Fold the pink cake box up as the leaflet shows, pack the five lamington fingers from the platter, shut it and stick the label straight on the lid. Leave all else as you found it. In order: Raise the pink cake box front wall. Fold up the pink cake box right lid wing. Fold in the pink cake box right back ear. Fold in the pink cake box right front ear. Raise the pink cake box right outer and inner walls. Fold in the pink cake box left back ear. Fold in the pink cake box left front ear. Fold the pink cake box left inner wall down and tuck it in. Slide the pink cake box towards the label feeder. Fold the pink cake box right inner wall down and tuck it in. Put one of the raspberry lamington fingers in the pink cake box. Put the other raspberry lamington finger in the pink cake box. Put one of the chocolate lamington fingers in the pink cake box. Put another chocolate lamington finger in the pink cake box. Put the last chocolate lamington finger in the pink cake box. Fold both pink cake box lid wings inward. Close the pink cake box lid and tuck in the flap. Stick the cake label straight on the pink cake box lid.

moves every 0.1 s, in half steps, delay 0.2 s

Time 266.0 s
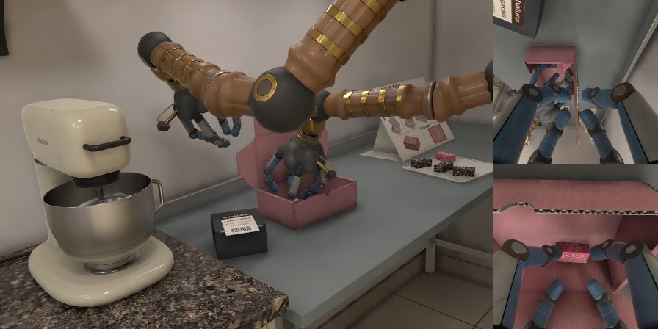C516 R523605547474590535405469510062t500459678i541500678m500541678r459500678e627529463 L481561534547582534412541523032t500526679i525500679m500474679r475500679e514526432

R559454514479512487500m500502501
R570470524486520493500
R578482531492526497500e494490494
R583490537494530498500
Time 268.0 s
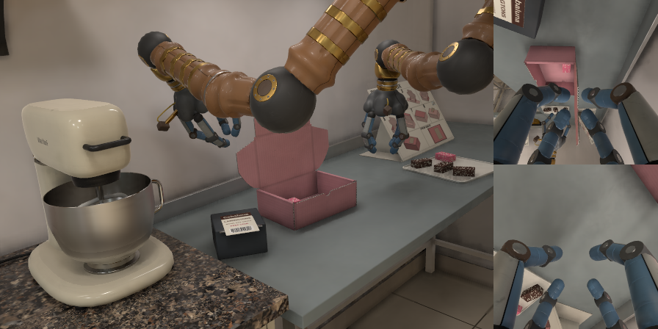C516 R604590590498599512452489587063t500459679i541500678m500541679r459500678e610524478 L481561534546582534412541523032t500526679i525500679m500474679r475500679e514526432

R578504553496526500500
R578506553496528502500t500499500i501500500m500501500r499500500
R580508553498528502500
R580508553498526500500
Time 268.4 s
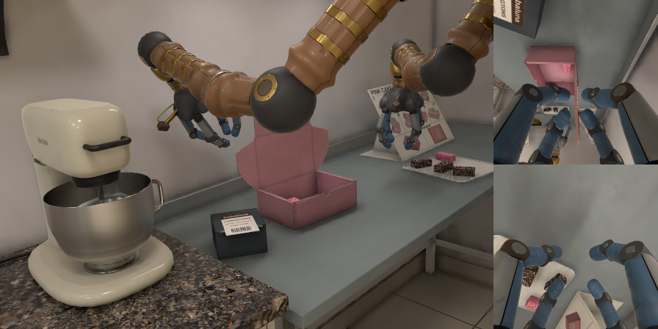C516 R620591602500600509470492595064t500458679i541500678m500542679r458500678e607527493 L481561534546582534412541523032t500526679i525500679m500474679r475500679e514526432

R578508553498526500500
R576508553498526500500i501500500m500501500r499500500
R578510553496528500500e505500586
R578512553498528502500
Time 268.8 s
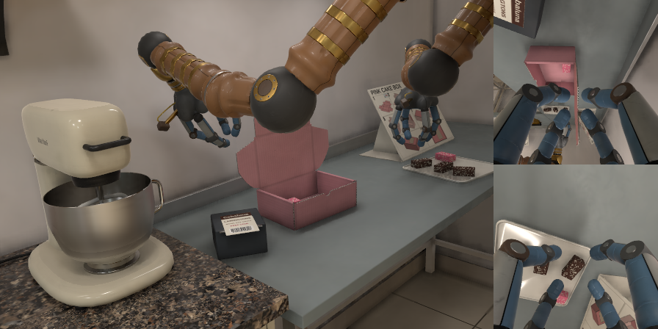C516 R637593614500600506491494599066t500457679i542500678m500543679r458500679e607529510 L481561534546582534412541523032t500526679i525500679m500474679r475500679e514526432

R579516551498526502500
R579522551498526500500
R579526551498526500500
R573532545500524500500e525496575
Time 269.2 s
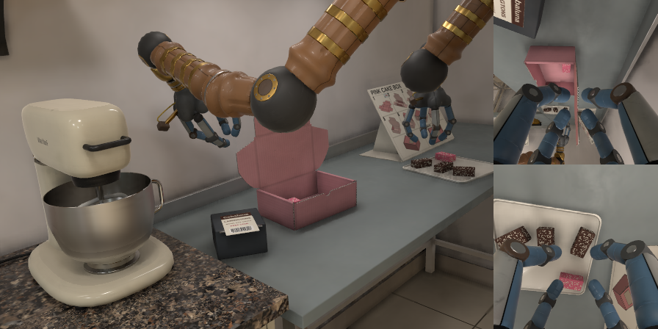C516 R654596626500600502512498599067t500457679i543500678m500543679r457500679e610529530 L481561534546582534412541523032t500526679i525500679m500474679r475500679e515526432

R563538538500520500500
R544540527500514500500
R529540514
R516528507504502500500
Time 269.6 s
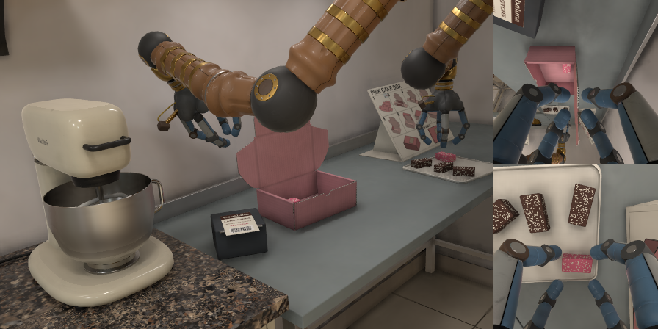C516 R669603636500600499530500596067t500457679i543500678m500543679r457500679e616529547 L481561534546582534412541523032t500526679i525500679m500474679r475500679e515526432

R506512502
R502502500502500500500
hold
R502498498
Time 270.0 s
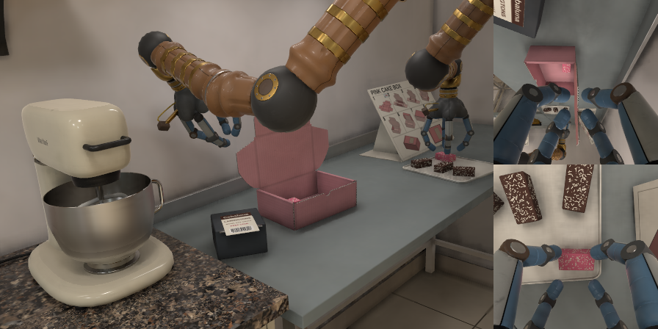C516 R673610638500600500533500594067t500457679i543500678m500543679r457500679e620530549 L481560534546582534412541523032t500526679i525500679m500474679r475500679e514526432

R500504498m500499500
R494514498500502500500
R494522500
R498526500
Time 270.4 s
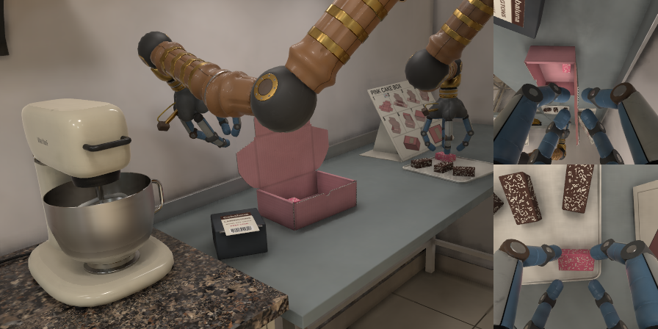C516 R673610638500600500533500594067t500457679i543500678m500543679r457500679e620530549 L481561534547582534412541523032t500526679i525500679m500474679r475500679e514526432

R502524500
R502516500
R500508500
hold
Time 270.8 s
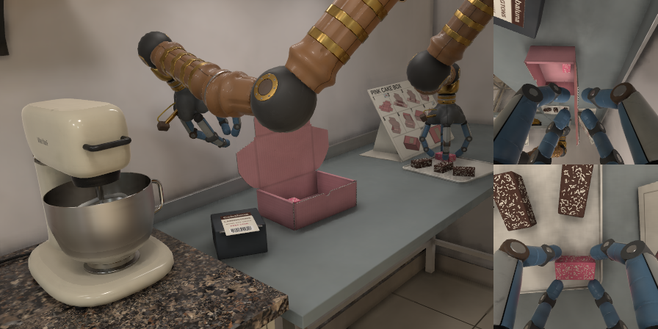C516 R672615638500600500534500594066t500457679i543500678m500543679r457500679e621531549 L481561534546582534412541523032t500526679i525500679m500474679r475500679e514526432

hold
Rt500503500i498500500m500497500r502500500
Rt500505500i496500500m500495500r504500500
Rt500505500m500495500r504500500
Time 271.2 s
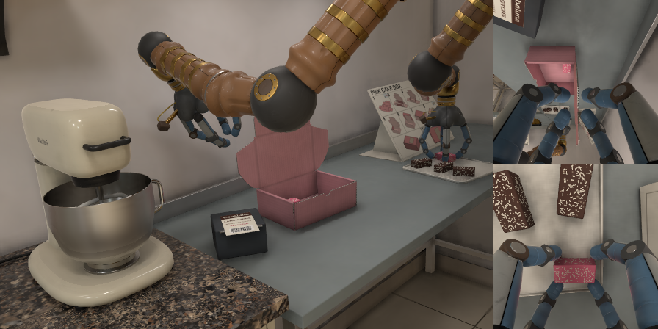C516 R672617638500600500534500594066t500457679i543500678m500543679r457500679e621532548 L481561534546582534412541523032t500526679i525500679m500474679r475500679e514526432

Rt500505500i496500500m500495500r504500500
Rt500505500i496500500m500494500r504500500
Rt500505500i496500500m500494500r504500500
Rt500505500i496500500m500494500r505500500
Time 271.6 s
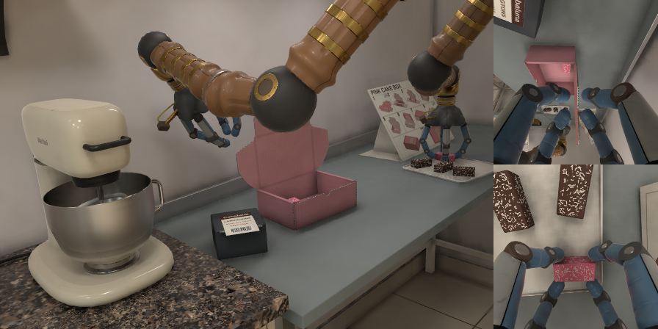C516 R672617638500600500534500594056t500463679i539500678m500538679r461500679e621532548 L481561534546582534412541523032t500526679i525500679m500474679r475500679e514526432

Rt500502499i498500499m500497498r502500499
Rt500504498i495500498m501493497r506500498
hold
Rr505499498
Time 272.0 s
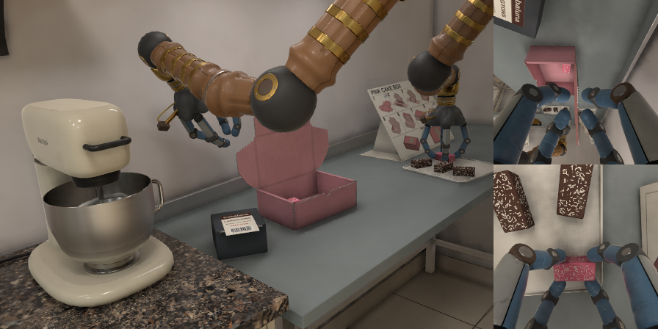C516 R672616638500600500534500594049t500466680i537500679m499535680r463500679e621532548 L481561534546582534412541523032t500526679i525500679m500474679r475500679e514526432

Rm501496498
hold
Ri497502499r502498499
hold
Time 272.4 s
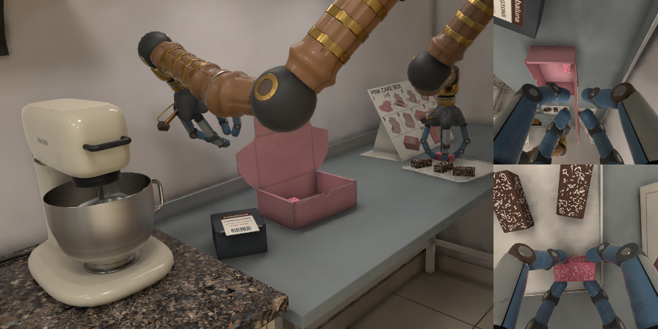C516 R672617638500600500534500594046t500467679i535499678m499532678r465501678e621532548 L481561534546582534412541523032t500526679i525500679m500474679r475500679e514526432

hold
hold
R502500498
R500500498
hold
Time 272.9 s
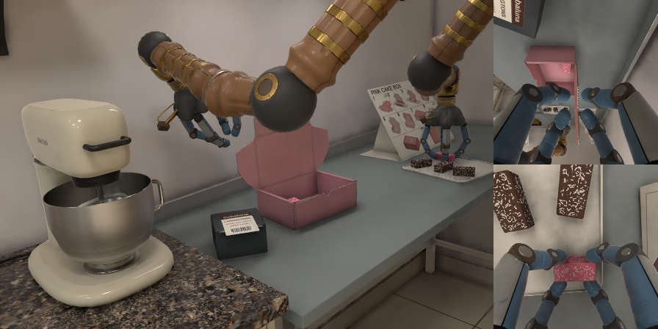C516 R672617638500600500534500594046t500467679i535500678m499532678r465500678e621532548 L481561534546582534412541523032t500526679i525500679m500474679r475500679e514526432

hold
hold
R502480498m502497499r502497499
R500460498e484488505
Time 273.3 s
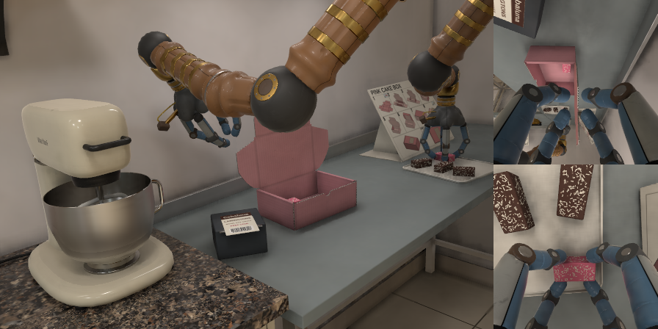C516 R672617638500600500534500594046t500467679i535500678m499532678r465500678e621532548 L481561534546582534412541523032t500526679i525500679m500474679r475500679e514526432

R494448494500494500500
R485444489500488500500
R471448478498482500500
R454456467498474500500
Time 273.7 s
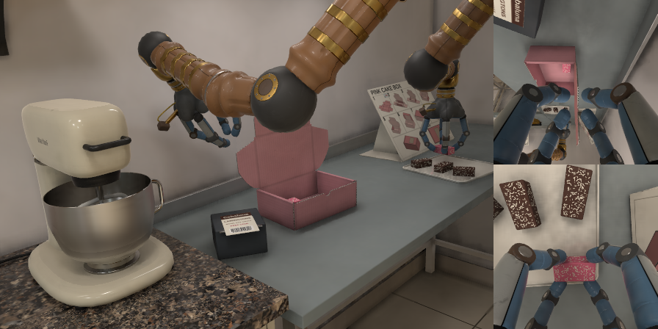C516 R670608637500600501531499595046t500467679i535500678m499532678r465500678e618530548 L481561534546582534412541523032t500526679i525500679m500474679r475500679e514526432

R441462456498470500500e476500443
R433468450498470500500
R431474450498470500500
R435482450498470500500t500504498i496502498m503497499
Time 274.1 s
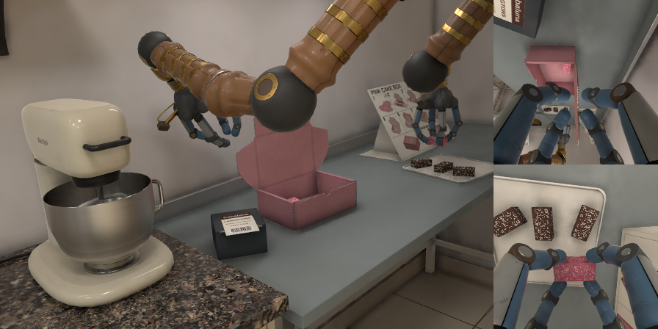C516 R659598630500600501511499599046t500467679i535500678m499532678r465500678e614530538 L481560534547582534412541523032t500526679i525500679m500474679r475500679e514526432

R437486450498468500500e488500439
R439490452498468502500
R439490452498470502500
R437490454498470500500
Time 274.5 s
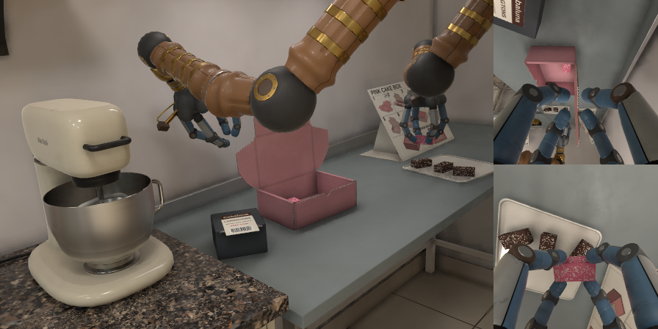C516 R644594619501600501487499599046t500467678i535500678m499533678r465500678e611531522 L481561534547582534412541523032t500526679i525500679m500474679r475500679e514526432

R437492454498470500500
R437494452498470500500
R437494450498470500500
R439494450498470500500
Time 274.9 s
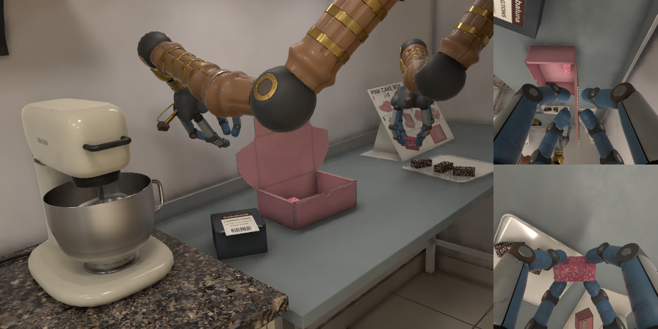C516 R630592608501600501465499594046t500467678i535500677m499533678r465500678e611531507 L481561534547582534412541523032t500526679i525500679m500474679r475500679e514526432

R439494450498470502500e501494454
R439492450498470502500
R439492450498470500500
R437494450498470500500
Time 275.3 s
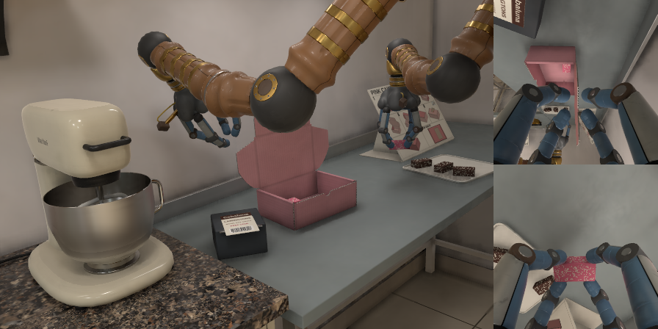C516 R615591597500600501444499583046t500467678i535500677m499533678r465500678e612531495 L481561534547582534412541523032t500526679i525500679m500474679r475500679e514526432

R435496450498470500500
R435496450500470500500
R433496450500470502500
R431496452498470502500e502492474
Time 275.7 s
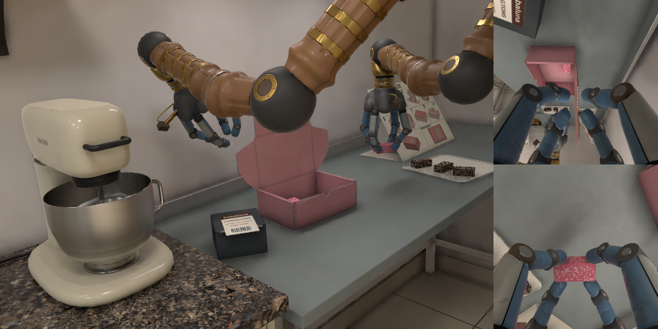C516 R600590586501600501427500568046t500467678i535500677m499533678r465500678e615530484 L481561534547582534412541523032t500526679i525500679m500474679r475500679e514526432

R431496452498470500500
R431498452500468500500
R429498452500468502500
R429498454498470502500
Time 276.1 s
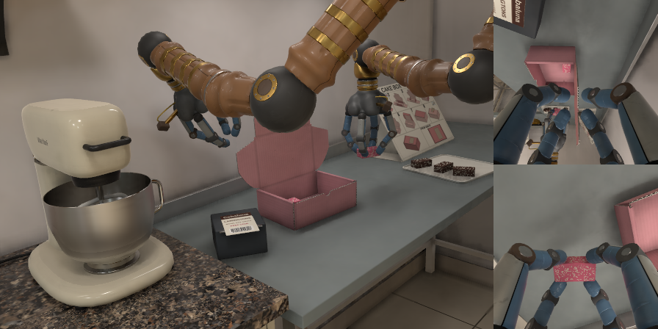C516 R584589576501600501413501549046t500467678i535500677m499533678r465500678e617529477 L481561534547582534412541523032t500526679i525500679m500474679r475500679e514526432

R427500457498476500500e485486491
R421504455500482502500
R417506455500484502500
R421510459500484502500
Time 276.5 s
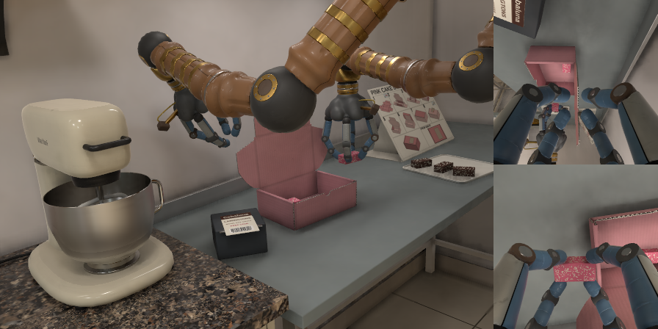C516 R568589565501600500405501530046t500467678i535500677m499533678r465500678e617528474 L481561534546582534412541523032t500526679i525500679m500474679r475500679e514526432

R429512462500484502500e478484501
R438520468500486502500
R450544475
R467570484500498502500
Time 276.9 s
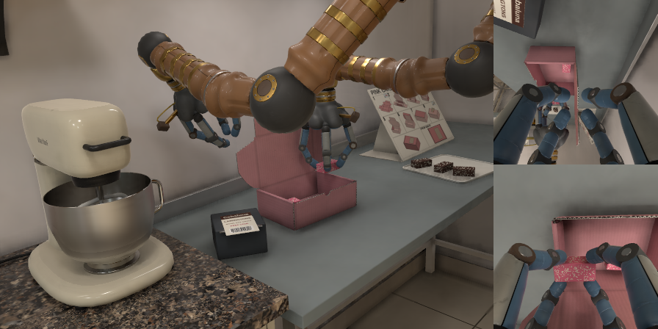C516 R550592557501600500402501518046t500467678i535500677m499533678r465500678e614525473 L481561534546582534412541523032t500526679i525500679m500474679r475500679e514526432

R486580493e501510518
R498574498
R502560500
R504546500
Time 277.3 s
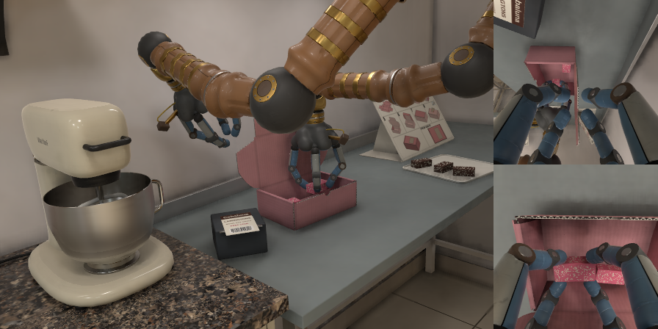C516 R543607554501600500401501516046t500467678i535500677m499533678r465500678e613526476 L481561534546582534412541523032t500526679i525500679m500474679r475500679e514526432

R504530500
R504518500
R502508502
R504502502t500502499i498501499m503497499
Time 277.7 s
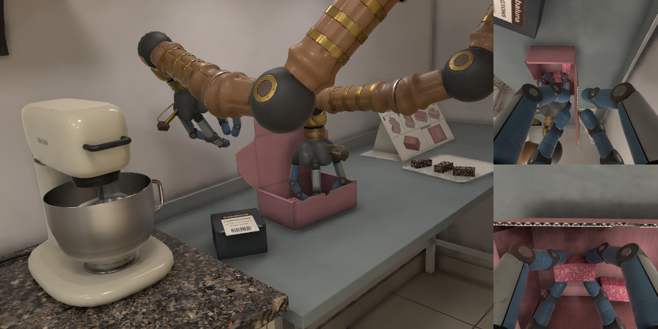C516 R543617553501600500401501516046t500467678i535500677m499533678r465500678e614528479 L481561534546582534412541523032t500526679i525500679m500474679r475500679e514526432

R504502500t500501500i499501500m501499500r500499500
Rt500499500i501500500m500501500r499500500
Rt500499500m500502500r498500500
Rt500498500i502501500m500503500r498500500
Rt500497500i503501500m501504500r497500500
Rt500493500i506501500m501509500r494500500
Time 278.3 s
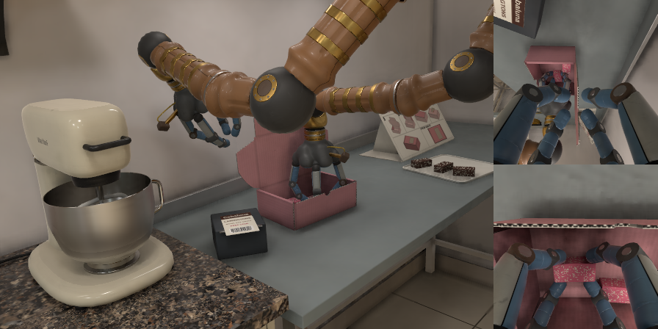C516 R543617553500600500401500516048t500466678i536499677m499533678r464500678e615529479 L481561534547582534412541523032t500526679i525500679m500474679r475500679e514526432

Rt500493500i507500501m501510501r494500501
Rm501510501r496500501
Ri502500501m501508501r499500501
Ri500500501
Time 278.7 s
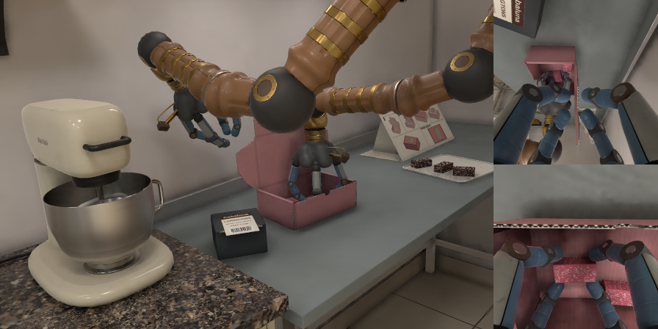C516 R543618554500600500401500516062t500459678i542500678m500540678r458500678e615529479 L481561534547582534412541523032t500526679i525500679m500474679r475500679e514526432

Rm500503501
hold
Rt500500501m500500501
Rm500499501
R502498500502500502500m500498500
R500496504510500507500m500497500
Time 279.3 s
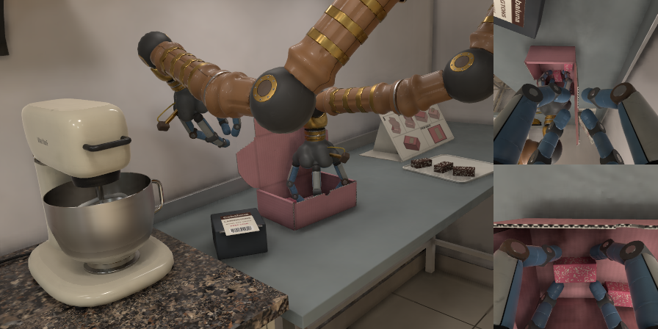C516 R543618554500600500401500516069t500458679i543500679m500546679r458500679e615529479 L481561534546582534412541523032t500526679i525500679m500474679r475500679e514526432

R499494508521500515500e536514474
R497492508525500518500m500498499
R495490510527500520500
R495492514527500518500
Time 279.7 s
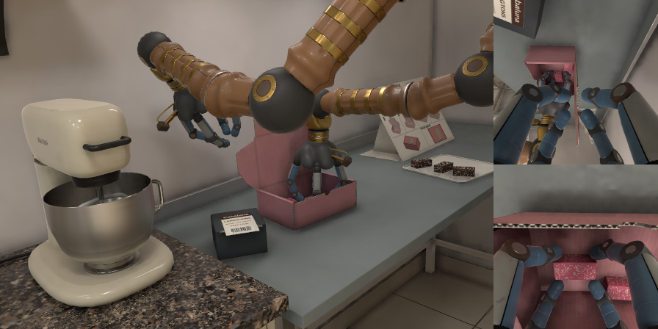C516 R542617555493599511402491516066t500458679i543500679m500544679r458500679e620531476 L481561534547582534412541523032t500526679i525500679m500474679r475500679e514526432

R493492514525500518500t500503500i497500500m500497500r502500500
R493494514525500520500t500504499i495500499m500496499r504500499
R493496512525500518500t500503500i498500500m500499500r502500500e549518489
R495496508523500517500m500499500e527502480
